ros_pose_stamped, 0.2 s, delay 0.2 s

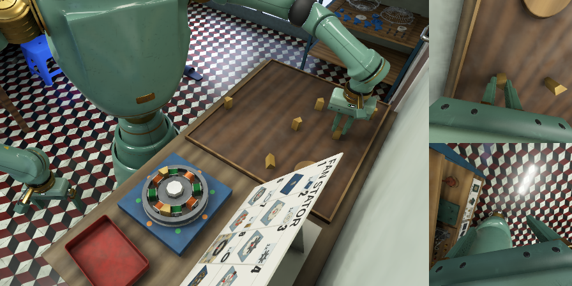R 250 -350 686, 0 0 -100, -49 -87 0, 108. L 520 472 872, 1 0 -100, -81 -58 -1, 18. Base. Camera 863 -155 1491, -57 33 -75, 48 88 1
right_pose: {position: {x: 0.2501, y: -0.3503, z: 0.6862}, orientation: {x: 0.967, y: -0.254, z: 0.000, w: 0.002}}
right_gripper: {position: 0.1077}
left_pose: {position: {x: 0.5203, y: 0.4717, z: 0.8723}, orientation: {x: -0.890, y: 0.457, z: -0.004, w: 0.001}}
left_gripper: {position: 0.0184}
base: {forward: 0.0000, left: 0.0000, turn_left: 0.000}

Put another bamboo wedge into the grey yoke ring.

left_pose: {position: {x: 0.5197, y: 0.4722, z: 0.8718}, orientation: {x: -0.890, y: 0.457, z: -0.004, w: 0.001}}
left_gripper: {position: 0.0095}
base: {forward: 0.0001, left: -0.0001, turn_left: 0.000}
